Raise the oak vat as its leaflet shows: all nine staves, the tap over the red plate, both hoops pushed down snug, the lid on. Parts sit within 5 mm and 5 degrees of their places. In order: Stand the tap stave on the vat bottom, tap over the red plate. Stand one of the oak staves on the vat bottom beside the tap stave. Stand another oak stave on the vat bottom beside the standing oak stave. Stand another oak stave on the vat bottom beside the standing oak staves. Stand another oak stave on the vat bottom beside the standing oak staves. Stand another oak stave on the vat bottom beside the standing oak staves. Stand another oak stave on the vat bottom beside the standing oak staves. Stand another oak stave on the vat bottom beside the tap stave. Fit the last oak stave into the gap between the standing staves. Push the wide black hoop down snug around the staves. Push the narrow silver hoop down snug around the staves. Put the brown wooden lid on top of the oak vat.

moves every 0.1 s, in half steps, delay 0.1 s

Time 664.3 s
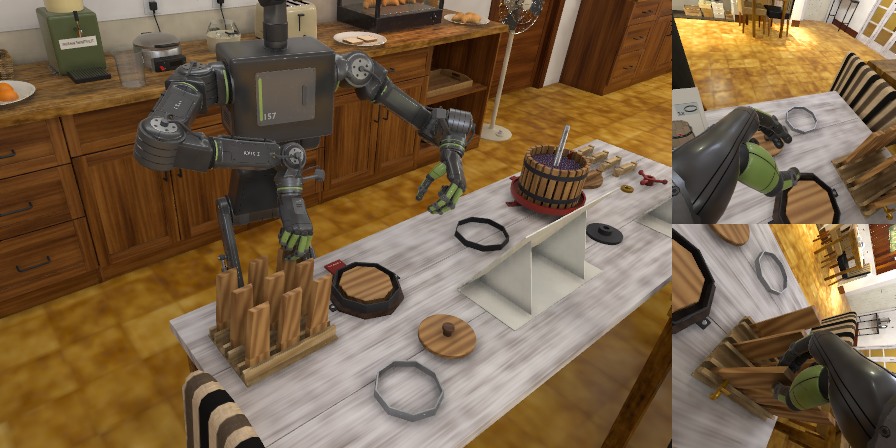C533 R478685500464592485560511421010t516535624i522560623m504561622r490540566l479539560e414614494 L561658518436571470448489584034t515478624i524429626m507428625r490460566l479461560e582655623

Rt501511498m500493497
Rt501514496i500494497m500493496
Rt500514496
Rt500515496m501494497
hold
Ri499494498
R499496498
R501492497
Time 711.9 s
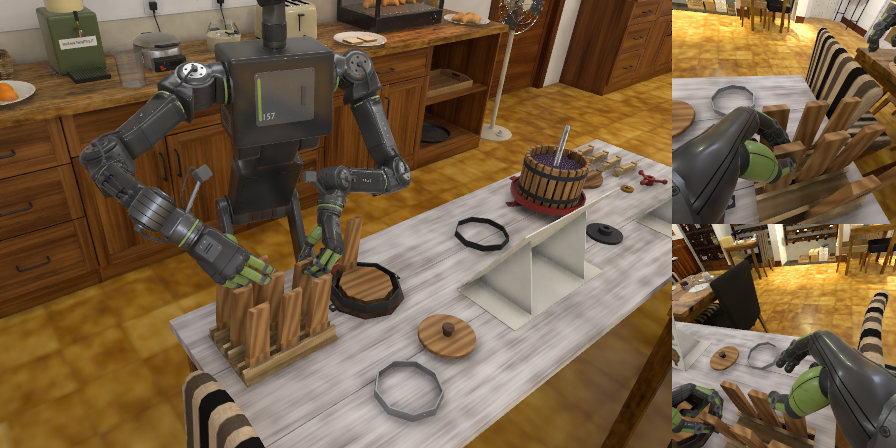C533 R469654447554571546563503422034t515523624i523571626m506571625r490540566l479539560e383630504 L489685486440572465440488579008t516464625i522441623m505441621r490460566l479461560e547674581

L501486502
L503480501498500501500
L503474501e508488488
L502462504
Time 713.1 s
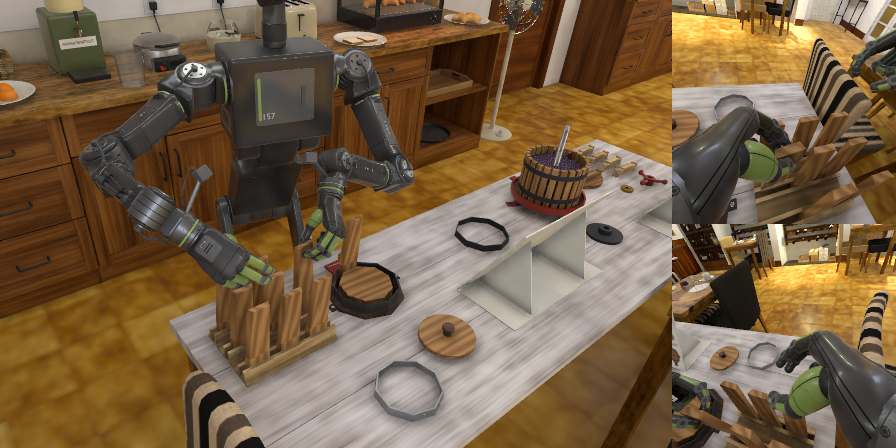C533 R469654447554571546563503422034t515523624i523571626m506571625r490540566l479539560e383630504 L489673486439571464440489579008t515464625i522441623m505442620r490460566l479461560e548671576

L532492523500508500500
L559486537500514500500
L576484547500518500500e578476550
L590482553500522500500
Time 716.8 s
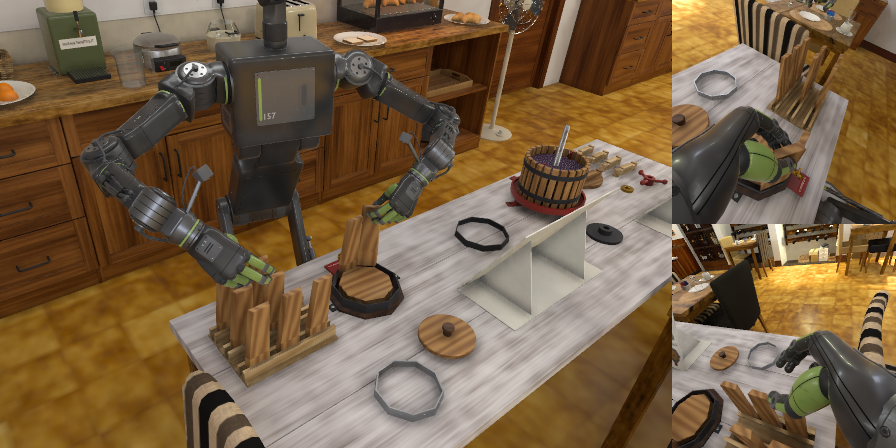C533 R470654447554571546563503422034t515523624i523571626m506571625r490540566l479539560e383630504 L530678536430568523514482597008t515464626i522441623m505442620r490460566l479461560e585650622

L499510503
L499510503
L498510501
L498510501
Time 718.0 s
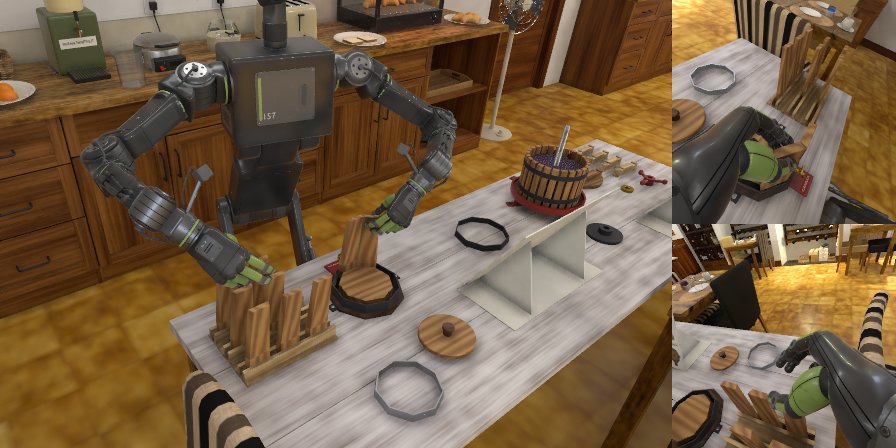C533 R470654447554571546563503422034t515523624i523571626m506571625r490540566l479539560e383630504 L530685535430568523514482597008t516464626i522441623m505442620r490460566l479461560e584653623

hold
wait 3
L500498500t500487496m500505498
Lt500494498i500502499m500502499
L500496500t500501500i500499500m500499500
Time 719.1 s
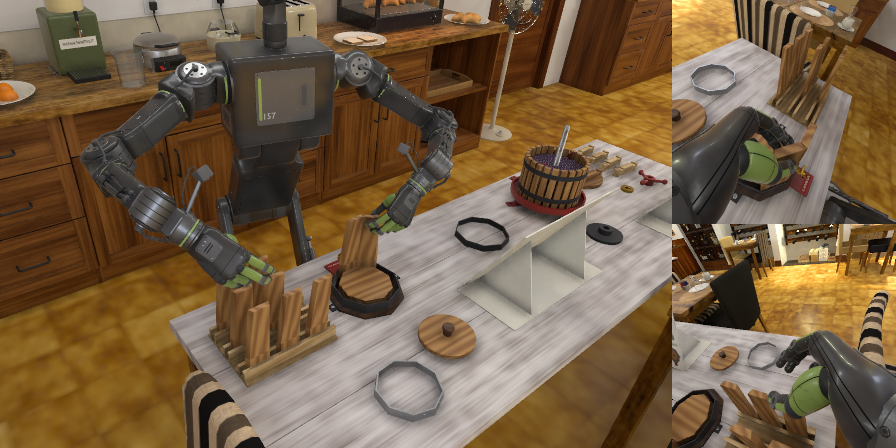C533 R470654447554571546563503422034t515523624i523571626m506571625r490540566l479539560e383630504 L530684535430568523514482597014t515467626i522438623m505439621r490460566l479461560e584652622

Lt500507499i502494501m501494503
L501496502i502500501m501500502
L499482503
L498464501t500499500
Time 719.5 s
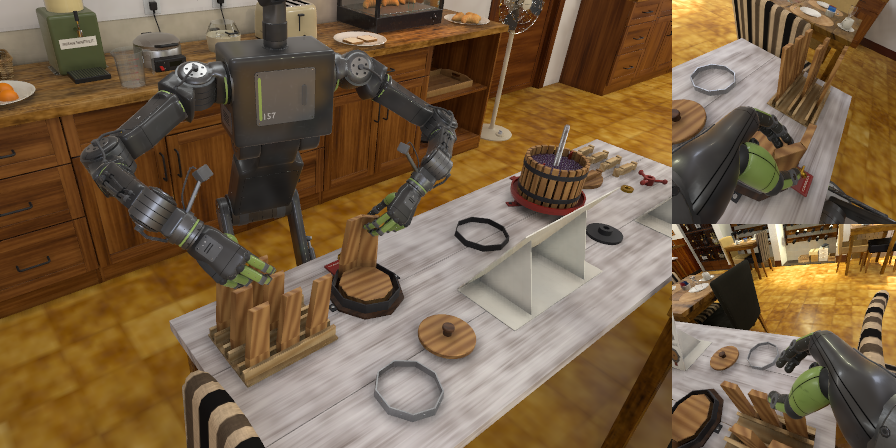C533 R470654447554571546563503422034t515523624i523571626m506571625r490540566l479539560e383630504 L530684536430568523514482597035t515479625i523429625m506429625r490460566l479461560e584652622

L489450485500492500500
L479446463499484498500i500499500
L466462436499476498500m500499500
L458482418499468498500
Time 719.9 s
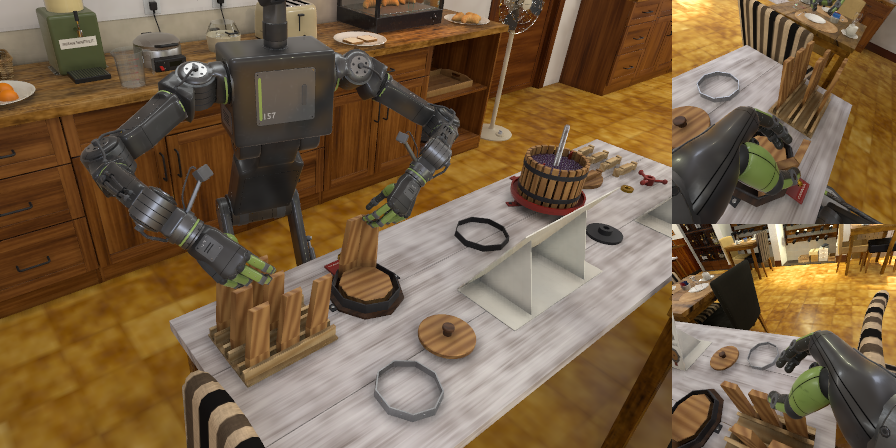C533 R470654448554571546563503422034t515523624i523571626m506571625r490540566l479539560e383630504 L528675532430568519509482598034t515478625i524429625m506429625r490460566l479461560e585651619

L453492412498464496500
L453492412497464497500
L454494413497464497500
L456496414497464497500
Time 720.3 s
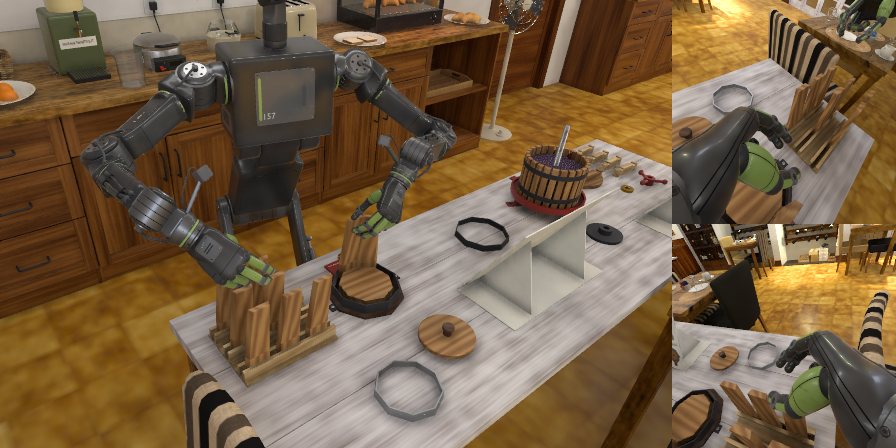C533 R470654447554571546563503422034t515523624i523571626m506571625r490540566l479539560e383630504 L518672512428570501485483597035t515478625i524428625m506428625r490460566l479461560e580656604

L456498414496464495500
L456500414496466495500
L456502414497468497500
L457504416497470497500
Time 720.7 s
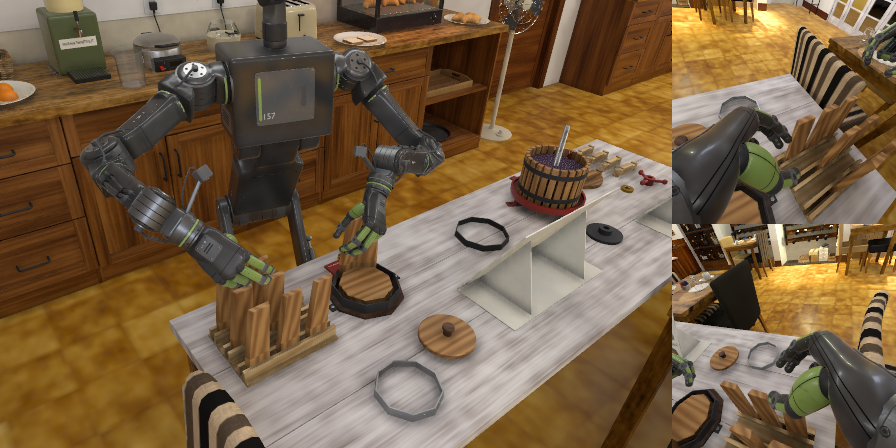C533 R470654447554571546563503422034t515523624i523571626m506571625r490540566l479539560e383630504 L509672492432571482460485591035t515478625i524428625m506428625r490460566l479461560e568662587

L464504426497474497500
L471504441497478497500
L482506460499484498500
L488504475499490498500
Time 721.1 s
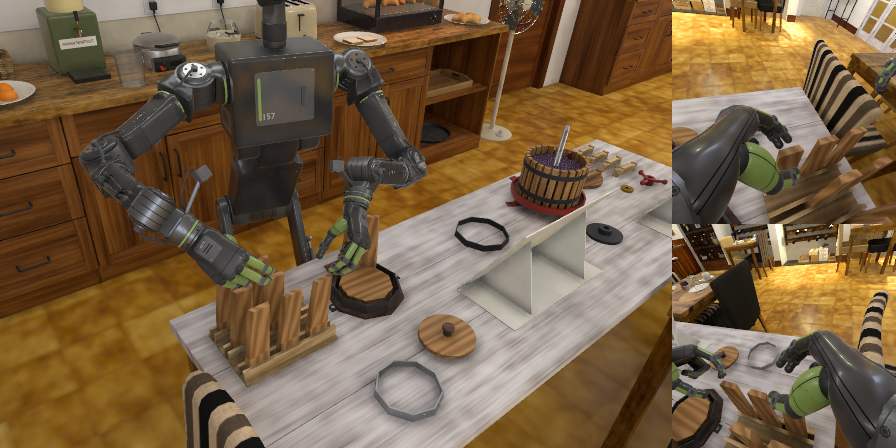C533 R469654447554571546563503422034t515523624i523571626m506571625r490540566l479539560e383630504 L501673475438571468444488582035t515478625i524428625m506428625r490460566l479461560e555664574

L495502489
hold
hold
hold
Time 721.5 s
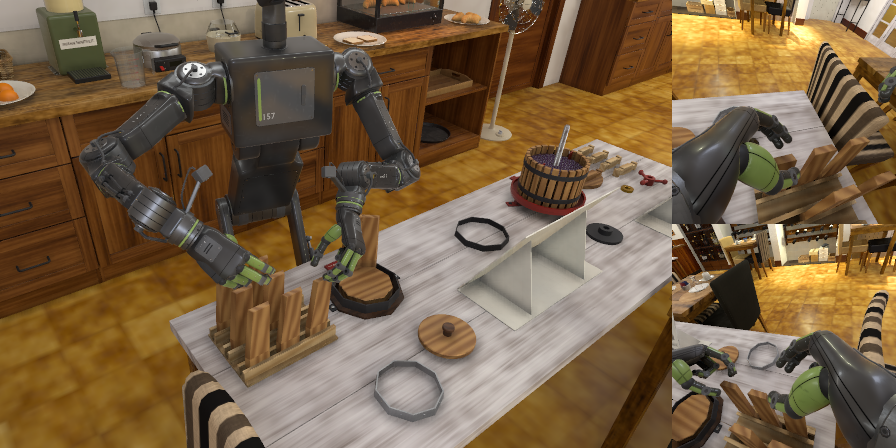C533 R469654447554571546563503422034t515523624i523571626m506571625r490540566l479539560e383630504 L500674472440572465440488579035t515478625i524428625m506428625r490460566l479461560e551664571

hold
hold
hold
L503498503
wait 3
L501512506
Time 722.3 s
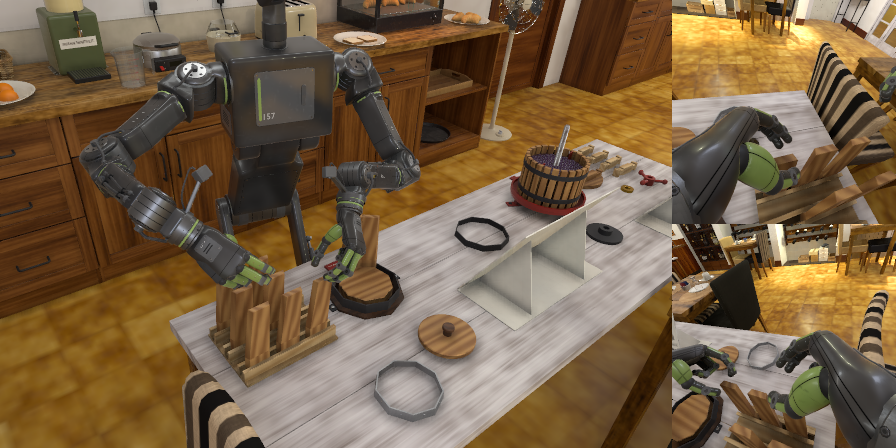C533 R469654447554571546563503422034t515523624i523571626m506571625r490540566l479539560e383630504 L500674472440572465440488579035t515478625i524428625m506428625r490460566l479461560e551664571

L502528508498498501500
L502538508
L501540506
L499536503
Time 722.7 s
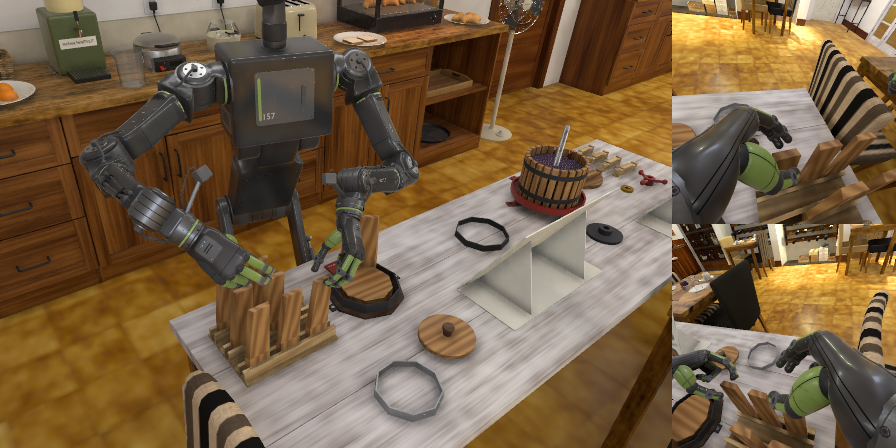C533 R469654447554571546563503422034t515523624i523571626m506571625r490540566l479539560e383630504 L500679472440571464440489579035t515478625i524428625m506428625r490460566l479461560e550667573

L501528502e500504504
L501512502
hold
hold
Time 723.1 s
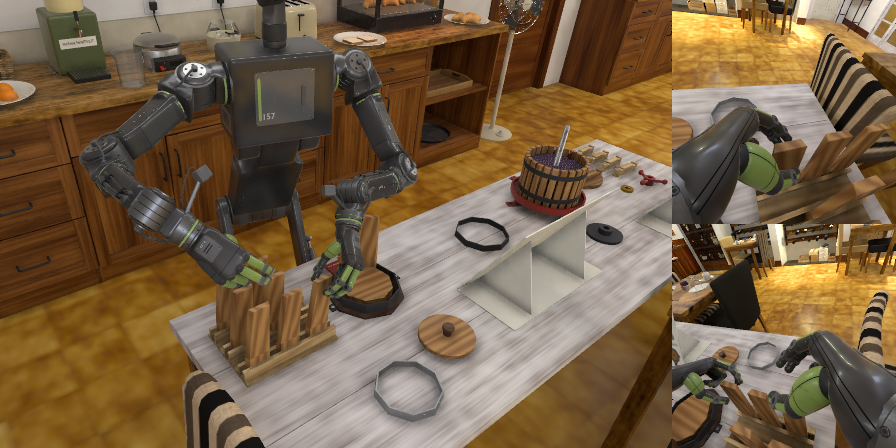C533 R469654447554571546563503422034t515523624i523571626m506571625r490540566l479539560e383630504 L500686472440571464440489579035t515478625i524428625m506428625r490460566l479461560e550669575

hold
hold
hold
L501496502
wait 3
Lt500493501i498503501m498504501
Lt500491500i498507498m498507497
Lt500490500i499507499m498507498
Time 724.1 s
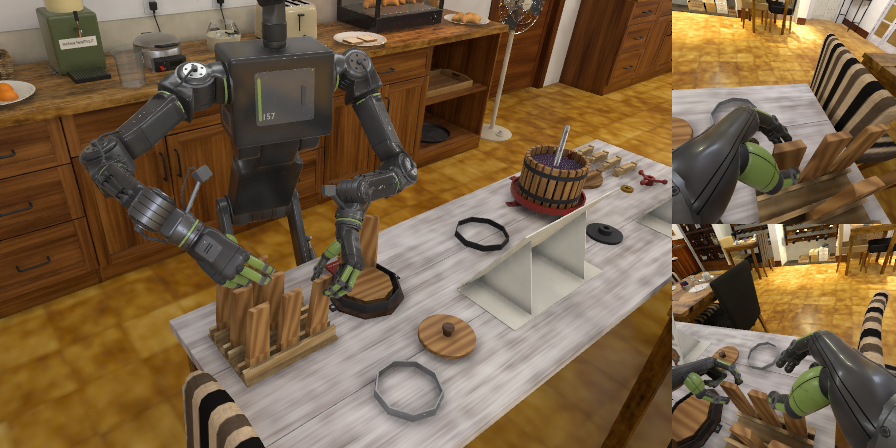C533 R469654447554571546563503422034t515523624i523571626m506571625r490540566l479539560e383630504 L500685472440571464440489579032t515476625i523429626m506429625r490460566l479461560e550669575

Lt501489498i500507498m499507497
Lt501489498i500507498m500507497
Lt502489498i499507498m500507497
Lt501490498i499507498m501507497
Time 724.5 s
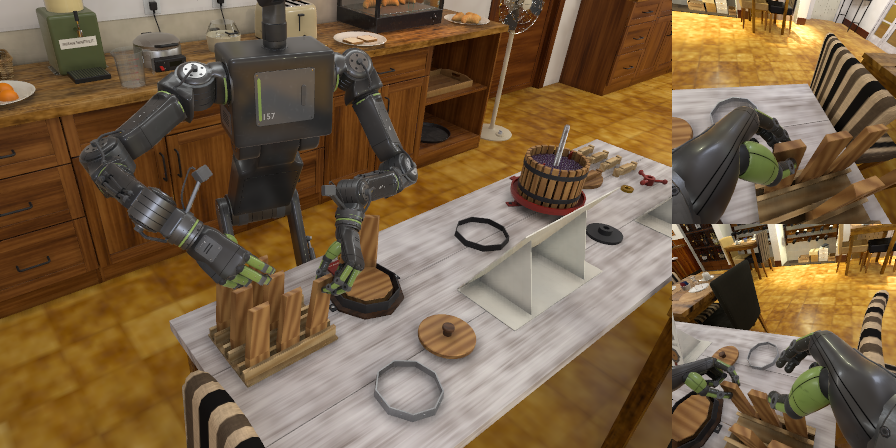C533 R469654447554571546563503422034t515523624i523571626m506571625r490540566l479539560e383630504 L500685472440571464440489579011t516464624i522438624m504438622r490460566l479461560e550669575

Lt501488497i499507498m501507497
Lt500486496
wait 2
L500494504t500486495
L498490505502500499500
L499482503
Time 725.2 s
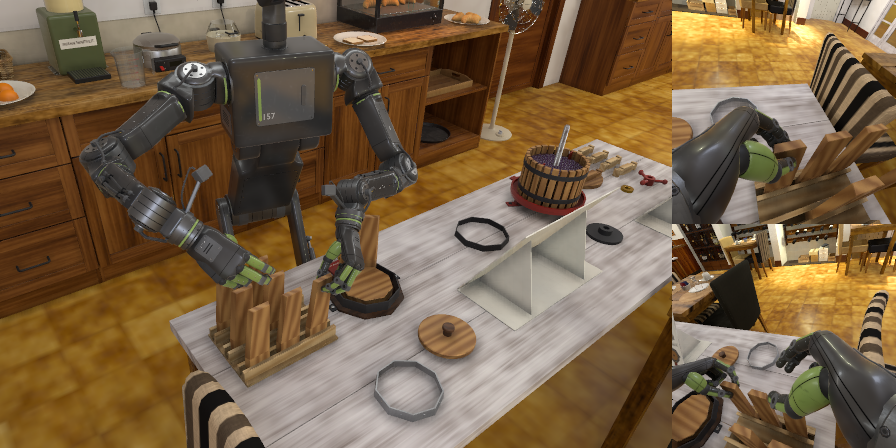C533 R469654447554571546563503422034t515523624i523571626m506571625r490540566l479539560e383630504 L500685473440571464440489579008t516463625i522439624m505440622r490460566l479461560e550669575

L501472502
L501460502
L504448505500502500500
L517452512500512500500
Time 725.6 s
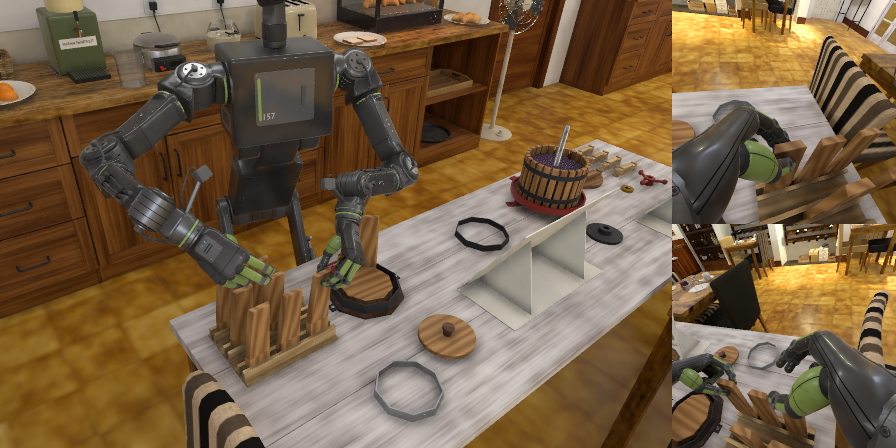C533 R469654447554571546563503422034t515523624i523571626m506571625r490540566l479539560e383630504 L500680473440572465440488579008t516463625i522439624m505440622r490460566l479461560e551667573

L531462523500522500500
L540476530500530500500
L544480535500536500500
L548484537501538502500
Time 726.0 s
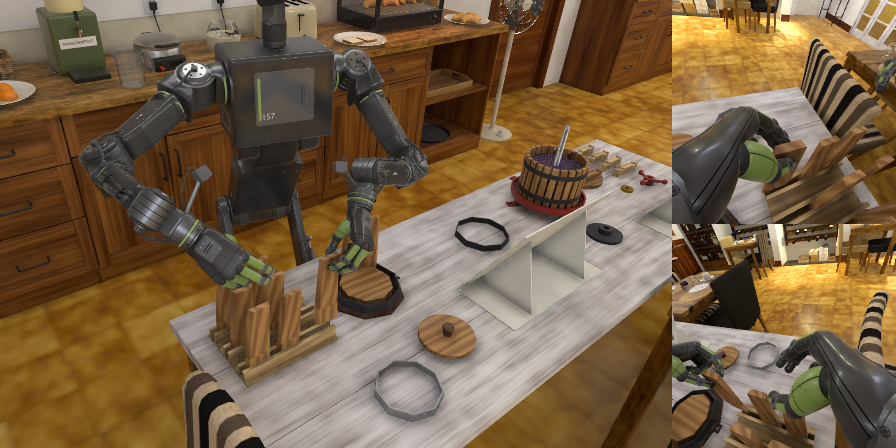C533 R469654447554571546563503422034t515523624i523571626m506571625r490540566l479539560e383630504 L505672477436572474452488587008t516463625i522439624m505440621r490460566l479461560e558662575

L550482537501536502500
L547482536500536500500
L543484536500538500500
L535488534500538500500
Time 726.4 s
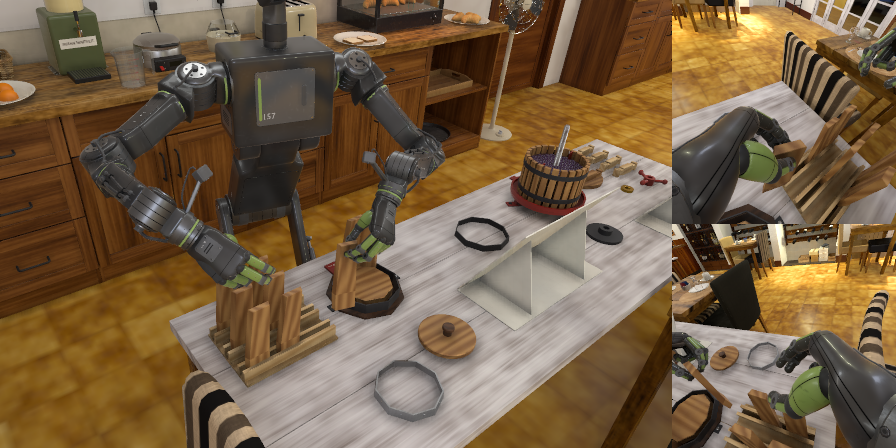C533 R470654447554571546563503422034t515523624i523571626m506571625r490540566l479539560e383630504 L515669485431572492477488596008t516463625i522439624m505440621r490460566l479461560e569657580

L534492535503538501500
L531494534503538501500
L532494536500536500500e513480499
L535496548500536500500
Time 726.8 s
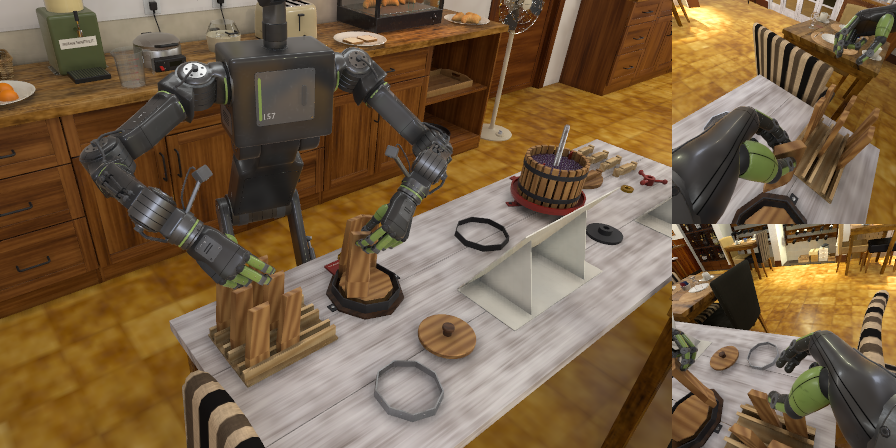C533 R470654447554571546563503422034t515523624i523571626m506571625r490540566l479539560e383630504 L522668492432572513504487599008t516463625i522439624m505440621r490460566l479461560e573653582

L543500561500538500500
L548506571501538502500
L550512576503538501500
L550514581502538499500
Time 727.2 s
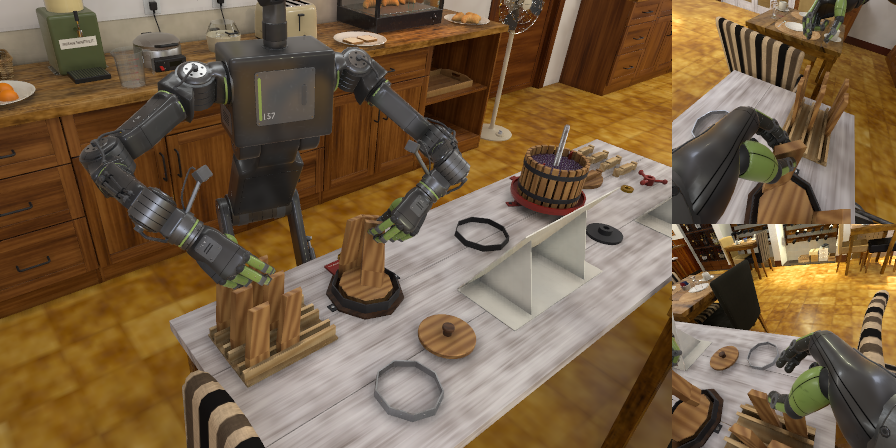C533 R470654447554571546563503422034t515523624i523571626m506571625r490540566l479539560e383630504 L531668505437572530531487594008t516463625i522439624m505440621r490460566l479461560e577650586

L550512581502536499500
L547508580502536499500
L544506572501534502500
L527510558501528502500
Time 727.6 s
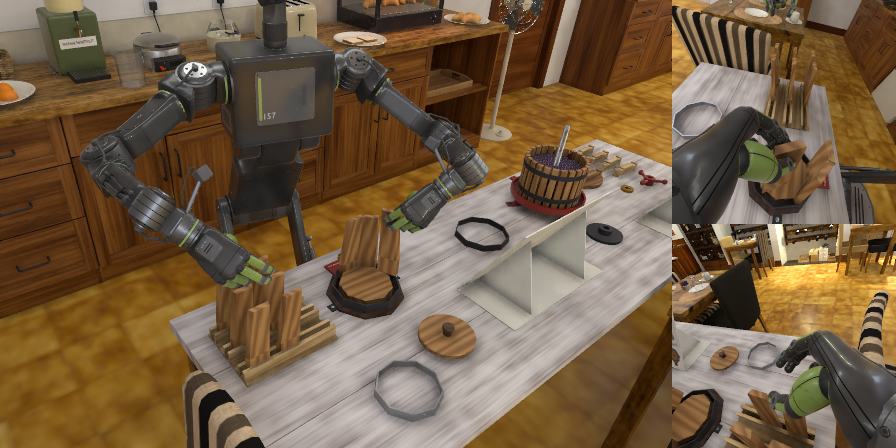C533 R470654447554571546563503422034t515523624i523571626m506571625r490540566l479539560e383630504 L542671522448571547555486583008t516463625i522439624m505440621r490460566l479461560e581649593

L508514541502522499500
L489512520
L481510506
L486506502
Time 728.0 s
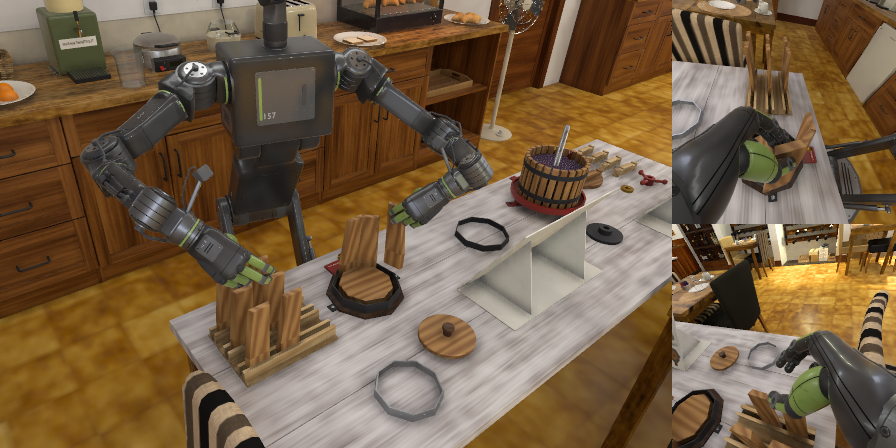C533 R470654447554571546563503422034t515523624i523571626m506571625r490540566l479539560e383630504 L545674531456571555567486573008t516463625i522439624m505440621r490460566l479461560e582649595

hold
hold
L499498503500502500500
L495500502500504500500
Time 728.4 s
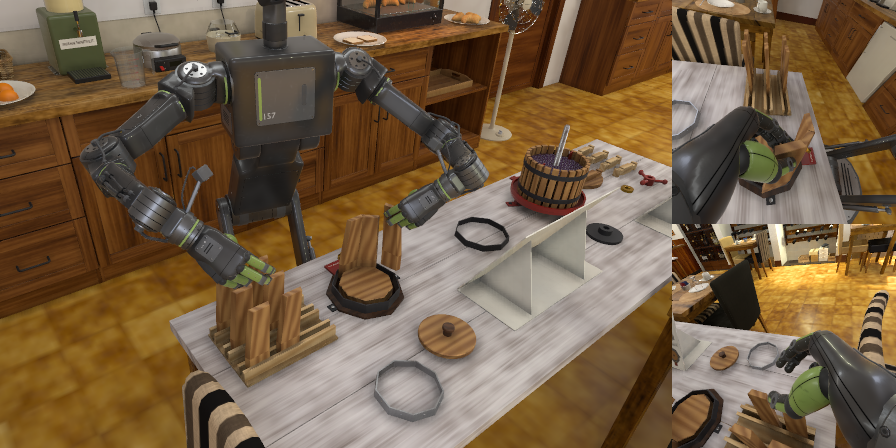C533 R470654447554571546563503422034t515523624i523571626m506571625r490540566l479539560e383630504 L543675531456571555567486573008t516463625i522439624m505440621r490460566l479461560e581650595

L490502502500504500500
L490504502500506500500
L491506504500506500500
L491506504500504500500
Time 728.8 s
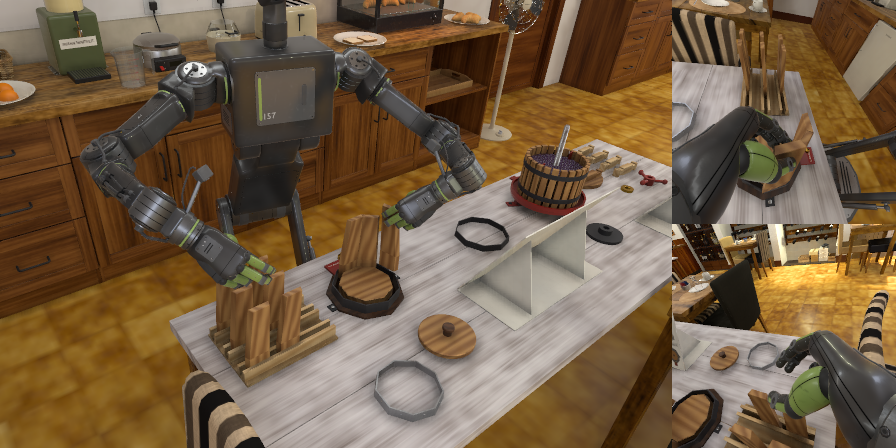C533 R470654447554571546563503422034t515523624i523571626m506571625r490540566l479539560e383630504 L542675531457571556569486571008t516463625i522439624m505440621r490460566l479461560e580651594

L493506503500504500500
L495508502500504500500
L496508502
L497510503
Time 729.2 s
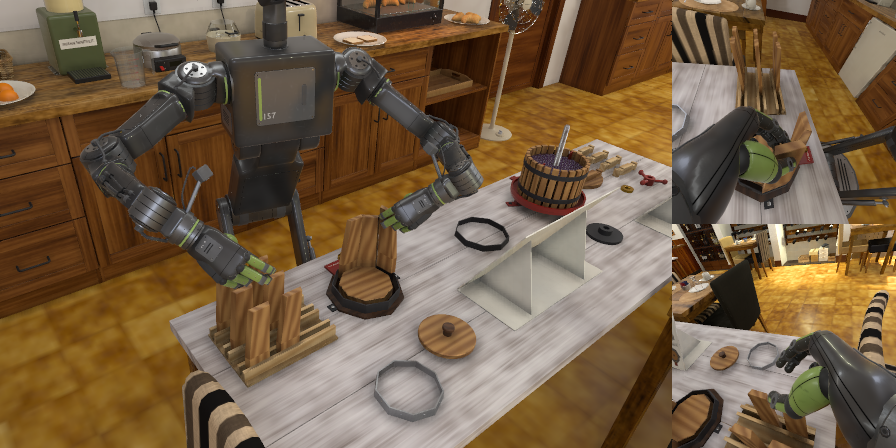C533 R470654447554571546563503422034t515523624i523571626m506571625r490540566l479539560e383630504 L540677532459571558572486568008t516463625i522439624m505440621r490460566l479461560e580652593

L499510503
L499510503
L501510502
L499510503
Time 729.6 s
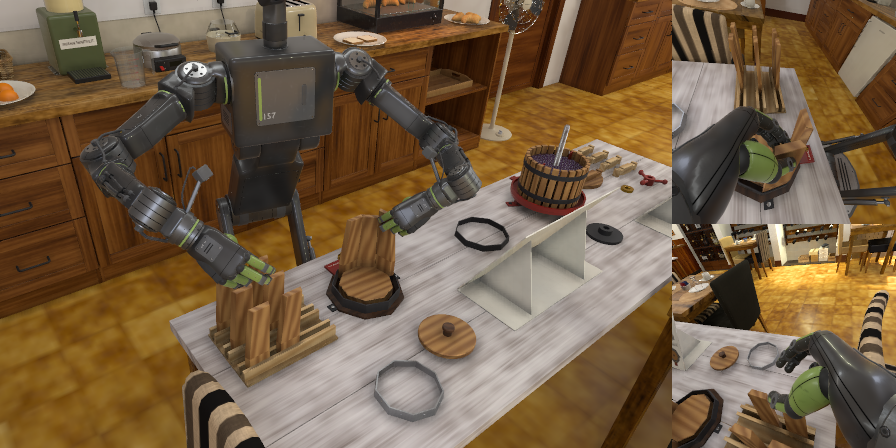C533 R470654447554571546563503422034t515523624i523571626m506571625r490540566l479539560e383630504 L540680532459571558572486568008t516463625i522439624m505440621r490460566l479461560e579652593

L498508501
L498508501
L498510501
L499510503
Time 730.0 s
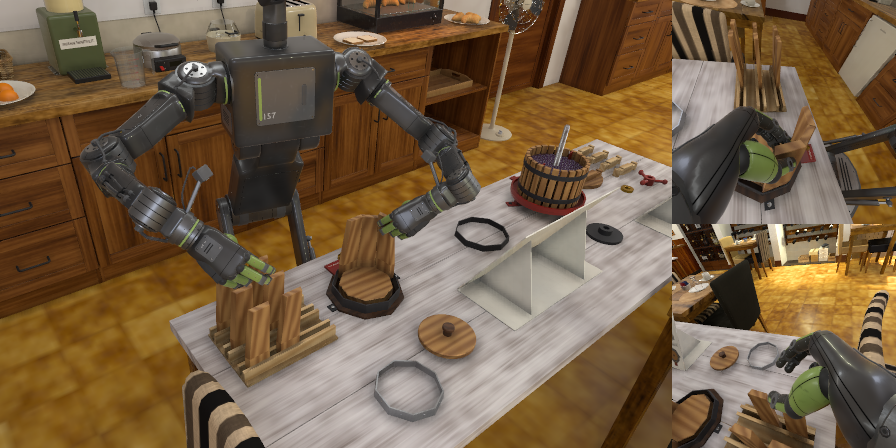C533 R470654447554571546563503422034t515523624i523571626m506571625r490540566l479539560e383630504 L540682532459571558572486568008t516463625i522439624m505440621r490460566l479461560e578653593

L499508503
L499508503
L499508503
hold
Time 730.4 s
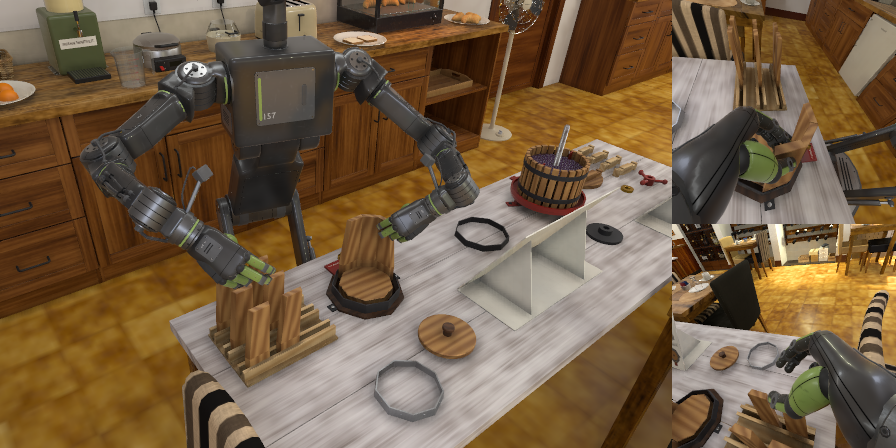C533 R470654447554571546563503422034t515523624i523571626m506571625r490540566l479539560e383630504 L540685532459571558572486568008t516463625i522439624m505440621r490460566l479461560e578654593

L499496503
L501496502
L501498502
hold
